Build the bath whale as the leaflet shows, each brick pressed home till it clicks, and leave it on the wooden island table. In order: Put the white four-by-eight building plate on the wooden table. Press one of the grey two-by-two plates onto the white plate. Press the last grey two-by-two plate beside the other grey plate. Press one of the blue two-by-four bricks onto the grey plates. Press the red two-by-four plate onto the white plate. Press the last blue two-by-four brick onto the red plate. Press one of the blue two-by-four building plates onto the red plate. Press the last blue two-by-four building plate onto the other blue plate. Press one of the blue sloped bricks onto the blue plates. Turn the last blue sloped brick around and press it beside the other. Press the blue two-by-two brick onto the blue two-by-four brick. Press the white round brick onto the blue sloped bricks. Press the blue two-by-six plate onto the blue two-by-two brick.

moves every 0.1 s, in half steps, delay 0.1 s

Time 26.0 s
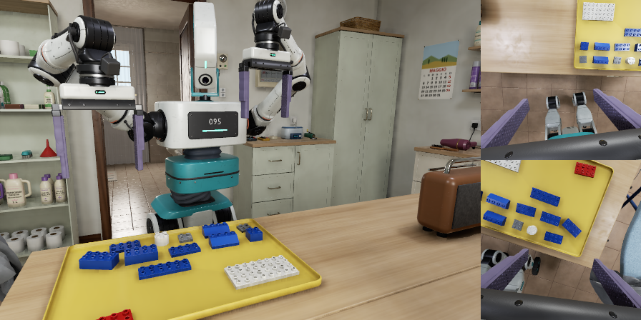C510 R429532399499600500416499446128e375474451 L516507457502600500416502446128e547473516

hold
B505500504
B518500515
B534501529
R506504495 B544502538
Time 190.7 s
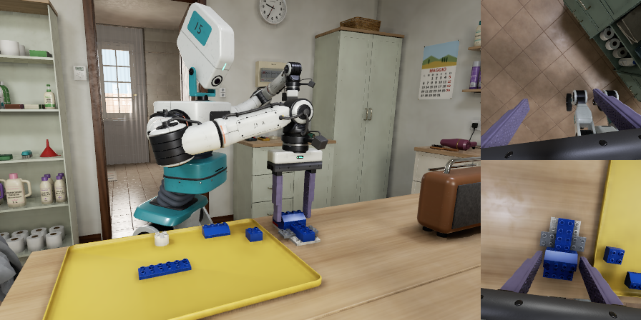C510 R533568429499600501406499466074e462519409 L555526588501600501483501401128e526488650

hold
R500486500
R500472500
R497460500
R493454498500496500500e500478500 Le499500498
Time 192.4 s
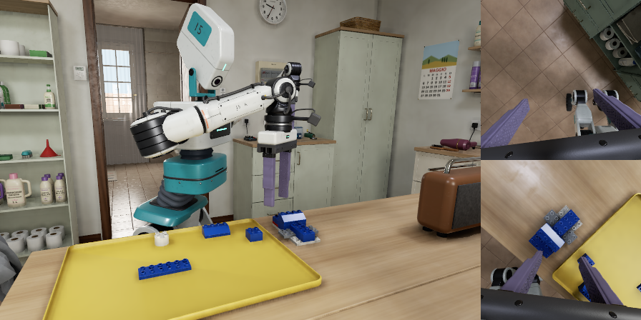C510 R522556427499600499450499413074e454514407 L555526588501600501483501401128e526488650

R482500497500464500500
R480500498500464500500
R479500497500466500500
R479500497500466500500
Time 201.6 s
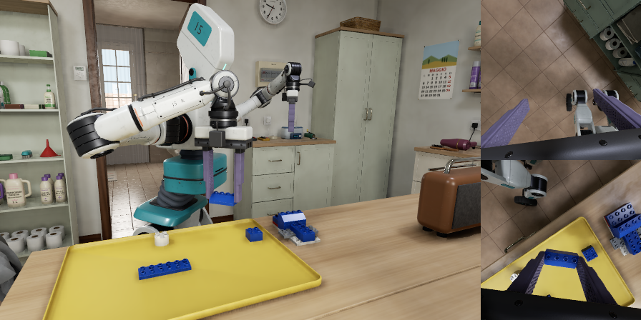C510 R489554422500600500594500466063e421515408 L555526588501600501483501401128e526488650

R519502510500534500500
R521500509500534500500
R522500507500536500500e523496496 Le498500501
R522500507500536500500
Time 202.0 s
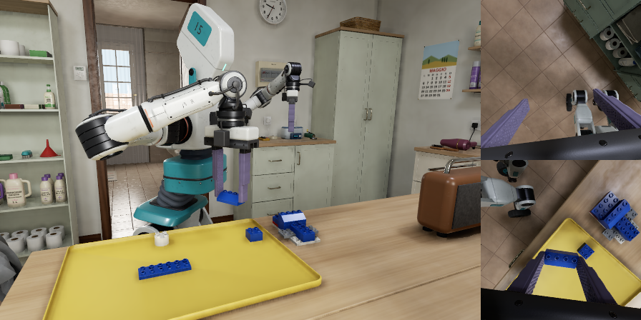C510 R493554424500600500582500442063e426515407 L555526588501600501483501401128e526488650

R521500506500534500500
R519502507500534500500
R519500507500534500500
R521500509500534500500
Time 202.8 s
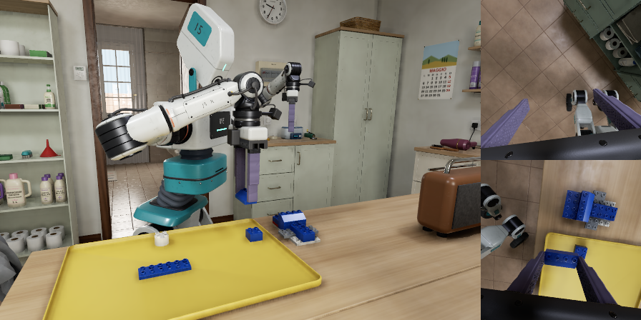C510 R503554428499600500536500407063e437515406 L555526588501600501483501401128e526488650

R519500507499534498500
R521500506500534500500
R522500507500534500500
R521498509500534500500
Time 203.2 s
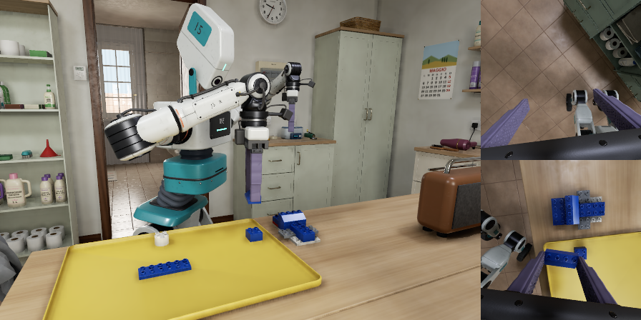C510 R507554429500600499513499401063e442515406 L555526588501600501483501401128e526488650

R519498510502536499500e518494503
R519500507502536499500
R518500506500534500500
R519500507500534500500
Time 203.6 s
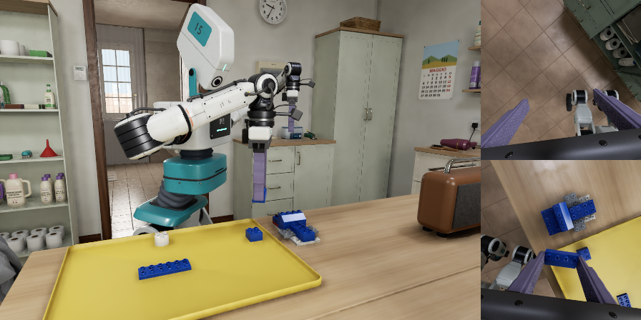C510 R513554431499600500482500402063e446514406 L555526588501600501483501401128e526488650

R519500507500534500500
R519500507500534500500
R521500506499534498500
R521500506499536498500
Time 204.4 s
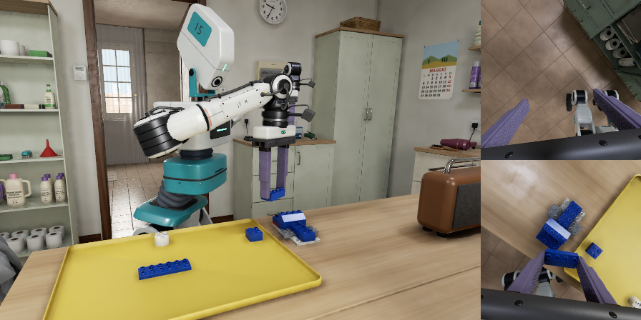C510 R521554434499600500433499425063e455513408 L555526588501600501483501401128e526488650

R519500507502534499500
R519502507500534500500
R521504509500534500500
R518504508500532500500
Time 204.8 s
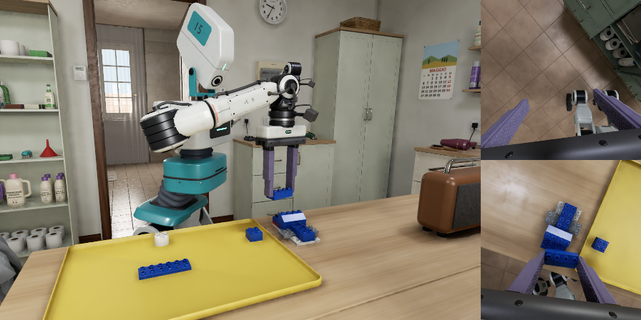C510 R526554435499600500416499446063e459511409 L555526588501600501483501401128e526488650

R514508507499530498500
R511520504499520498500
R510530502500508500500
R506530500
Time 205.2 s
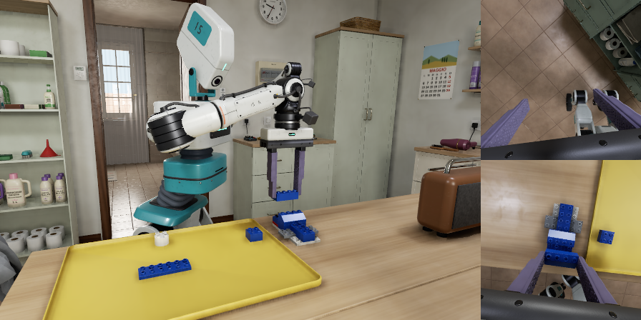C510 R529556436499600500406499465063e462512410 L555526588501600501483501401128e526488650

R503522500
R500512500
hold
hold
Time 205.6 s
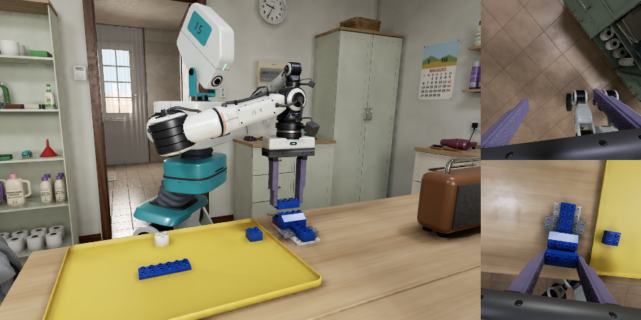C510 R530561437499600500406499466063e462514409 L555526588501600501483501401128e526488650

hold
R500502500
R500504500
R502508499
R502508499
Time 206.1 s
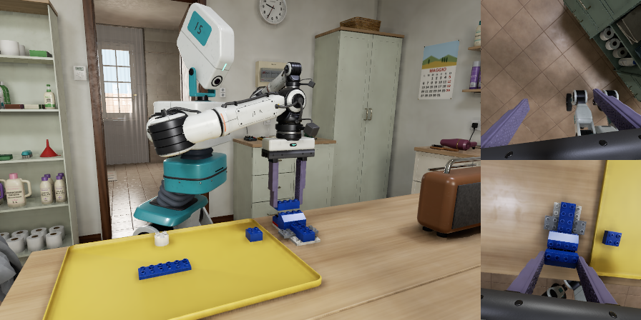C510 R530562437499600500406499466063e462514409 L555526588501600501483501401128e526488650

R500508500
R500506500
R500506500
R500508500
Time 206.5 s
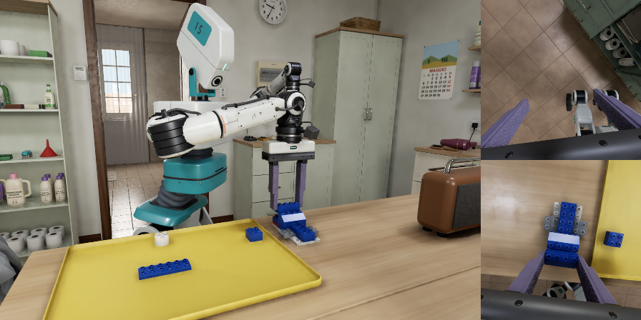C510 R530564436499600500406499466063e462515409 L555526588501600501483501401128e526488650

R498510501
R498508501
R500506500
R500504497
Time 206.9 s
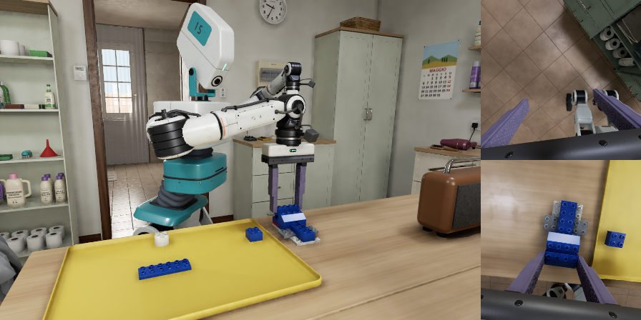C510 R530565437499600500406499466063e462515409 L555526588501600501483501401128e526488650

hold
hold
R500500500
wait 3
R501502502
R503502500
R502502499
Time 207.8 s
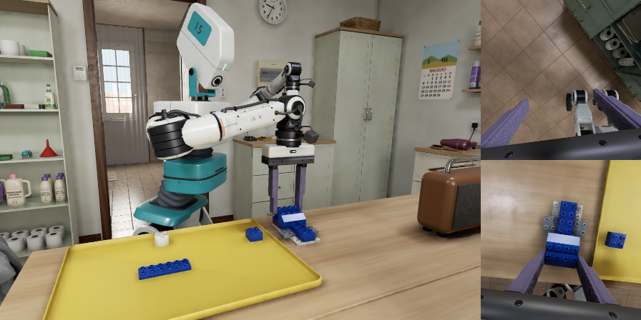C510 R530566436499600500406499466063e462515409 L555526588501600501483501401128e526488650

R500502500
hold
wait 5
R502500499
hold
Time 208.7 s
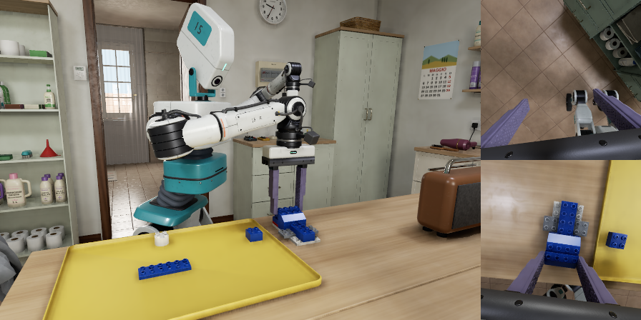C510 R530567436499600500406499466063e462516409 L555526588501600501483501401128e526488650

R500502500
hold
hold
hold
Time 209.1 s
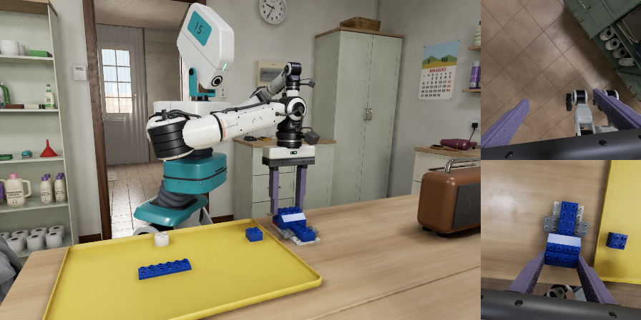C510 R530567436499600500406499466063e462516409 L555526588501600501483501401128e526488650

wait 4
R499502498
hold
R500502500
R500502500
hold
R499502498
hold
hold
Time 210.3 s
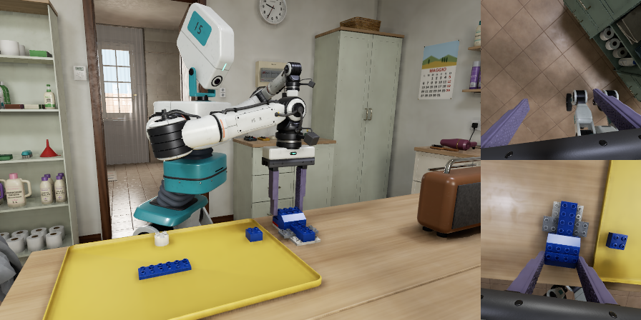C510 R530567436499600500406499466063e461516409 L555526588501600501483501401128e526488650

hold
hold
hold
R500504500
R500506500
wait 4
R499508498
R500510500
R502514499
R502518499
R500520500
R500524500
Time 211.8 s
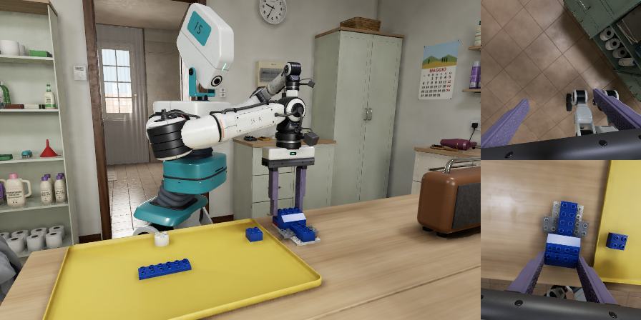C510 R530567436499600500406500466063e461516409 L555526588501600501483501401128e526488650

R500526500
R500530500
R502532499
R502528499
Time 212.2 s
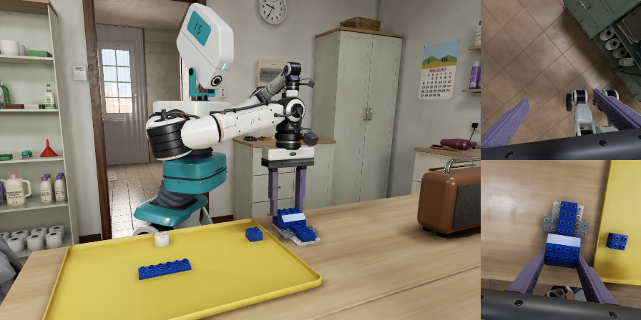C510 R530568436500600500406500466063e461516409 L555526588501600501483501401128e526488650

hold
R502530499
R500532497
hold
R499532498
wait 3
R499524498
R500518500
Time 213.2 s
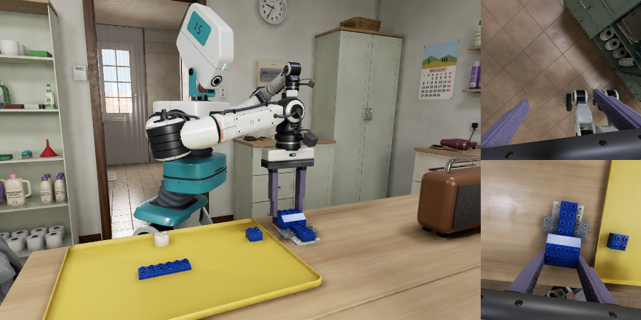C510 R530568436500600500406500466063e461517409 L555526588501600501483501401128e526488650

R500512500e499496498
R500506500 Le504506499
R499504498
R499502498
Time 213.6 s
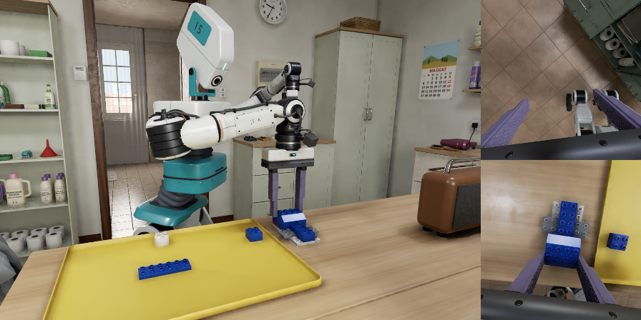C510 R530568436500600500406500466063e461516409 L555526588501600501483501401128e526488650

hold
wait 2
R500500500501500502514
R498500501501500502512
hold
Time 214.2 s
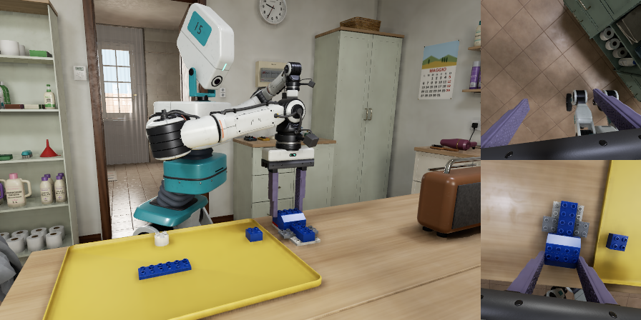C510 R530568436500600500406500466063e461516409 L555526588501600501483501401128e526489650

R500500500
hold
hold
hold
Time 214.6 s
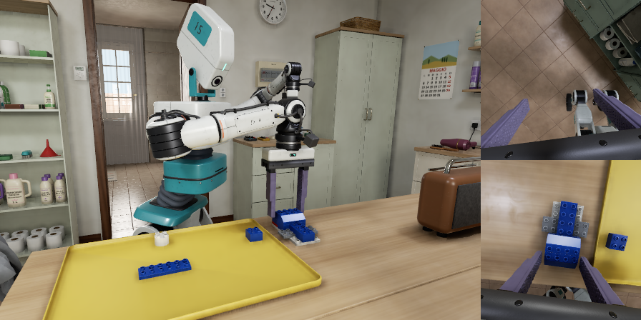C510 R530568436499600500406499466075e461516409 L555526588501600501483501401128e526489650

hold
R500488500
R500472500
R497458497
R491450489500500500491
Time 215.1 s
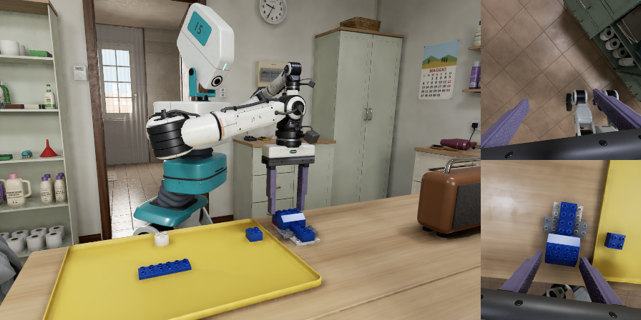C510 R530565436499600500406499466075e461515409 L555526588501600501483501401128e526489650

R476458475
R461476460500502500483
R450490454
R446498452500500500483
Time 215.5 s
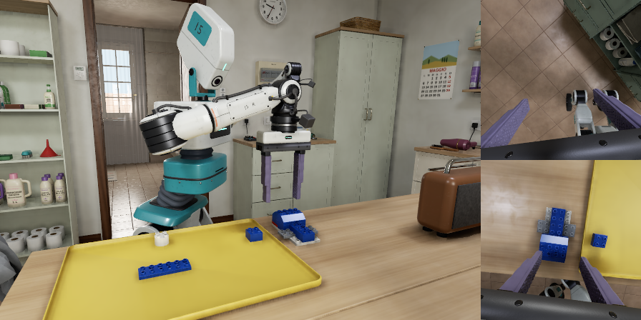C510 R526557432499600500406500466075e456513408 L555526588501600501483501401128e526489650

R447500451
R451502449498500501492
R457514456
R464526465
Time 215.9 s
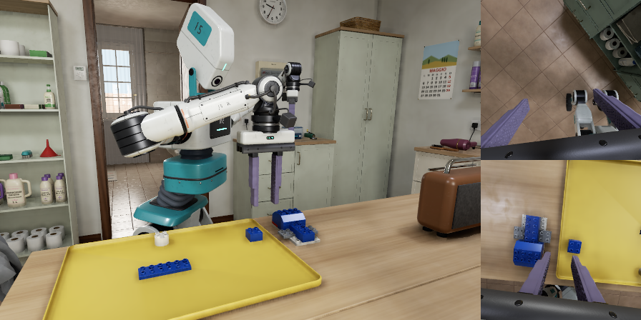C510 R513556419500600500406500466041e443514406 L555526588501600501483501401128e526489650

R480534480501500502500
R493538492
R499532498
R500522500
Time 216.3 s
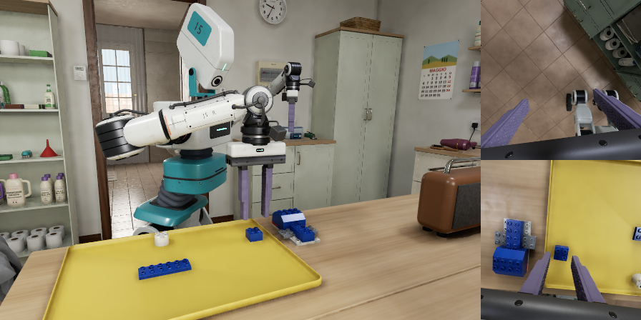C510 R508563414499600501406499466041e436515406 L555526588501600501483501401128e526489650

hold
hold
hold
R500502500
R500506500
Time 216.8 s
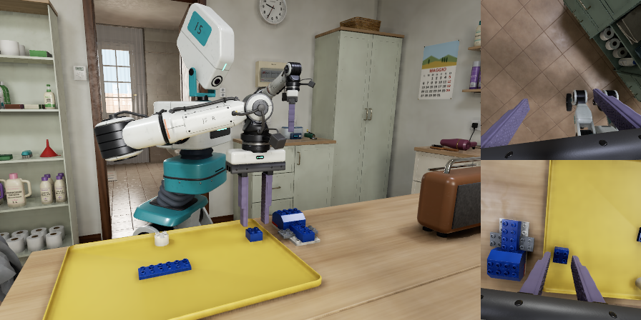C510 R508566414499600501406499466041e435516406 L555526588501600501483501401128e526489650

R498510501
R498510501
R500510500
R500510500
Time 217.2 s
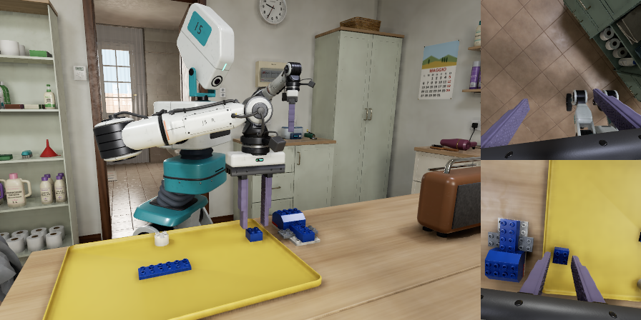C510 R508567415499600501406499466041e435516406 L555526588501600501483501401128e526489650

R500510500
R502510499499500498500
R502510499
R500510500
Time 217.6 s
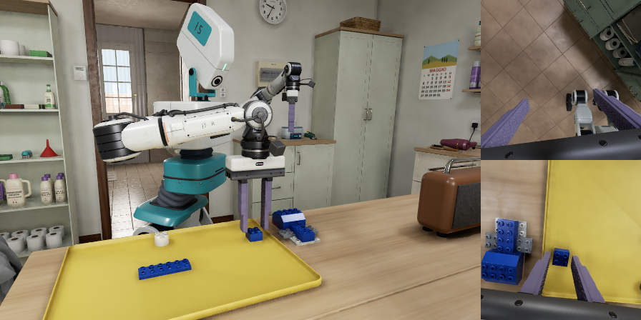C510 R508570414499600500406499466041e434517406 L555526588501600501483501401128e526489650

R498510501
R500508503
R501508502
R500506500
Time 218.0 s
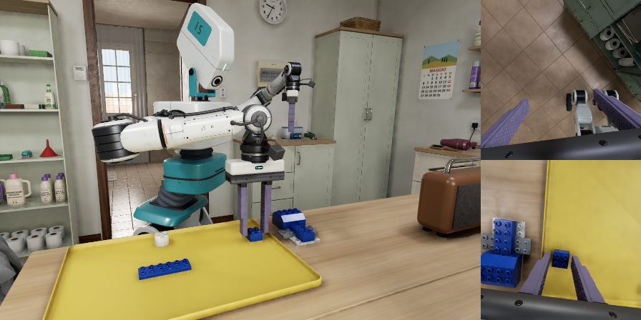C510 R508572415500600500406500466041e434517406 L555526588501600501483501401128e526489650

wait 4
R500500500500500500460
hold
hold
hold
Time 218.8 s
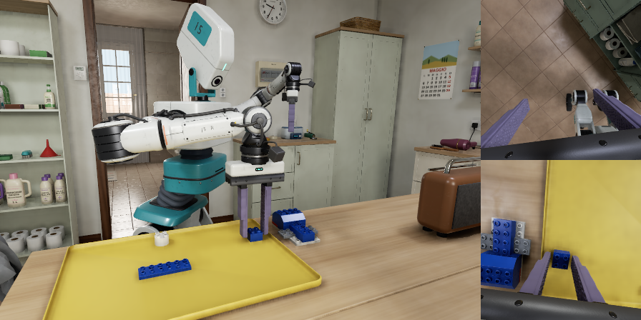C510 R508573415500600500406500466041e434517406 L555526588501600501483501401128e526489650

hold
hold
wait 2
R500486500
R500472500
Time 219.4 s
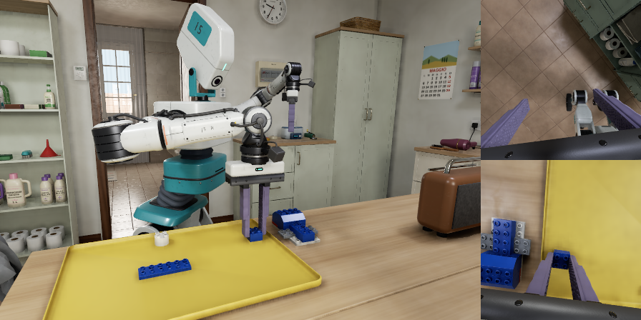C510 R508573415500600500406500466031e434517406 L555526588501600501483501401128e526489650

R500456500
R503444500e513484500 Le500502500
R518440500
R538446499
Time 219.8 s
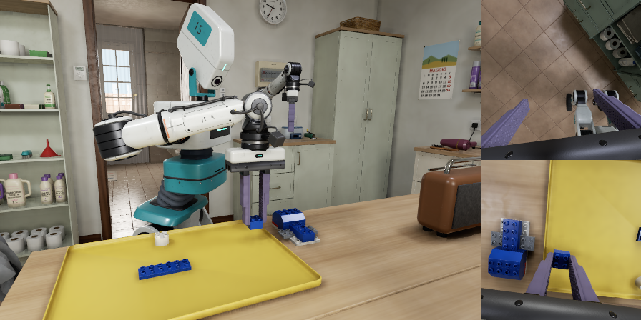C510 R508563415500600500406500466031e435515406 L555526588501600501483501401128e526489650

R557470496
R570492495
R577500497
R575500499
